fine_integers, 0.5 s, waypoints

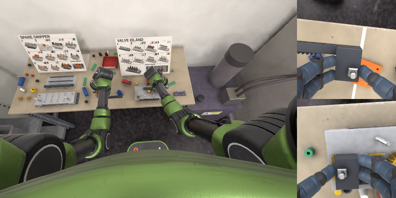R 541 -122 78, 0 2 -100, -2 100 2, 27, tips 0 -22 144, 12 24 147, -12 22 146. L 509 279 144, 0 1 -100, 0 100 1, 27, tips 0 24 145, 12 -21 146, -12 -21 146. Base. Head -4 67. Camera 94 -2 965, 39 -3 -92, -7 -100 0
54056,-12180,7810,-322,31397,308,2745,0,-2185,14396,1151,2356,14655,-1152,2185,14584,50931,27898,14413,-30,31368,111,2746,0,2384,14505,1152,-2081,14605,-1152,-2063,14642,0,0,0,-722,11639

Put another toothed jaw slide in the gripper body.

54126,-12422,7740,-590,31491,317,3596,0,-2681,14411,1152,2848,14683,-1151,2673,14610,50892,27873,14589,-30,31378,78,1278,0,-524,13303,1151,504,13320,-1152,602,13462,-13,-15,-5,-722,11639
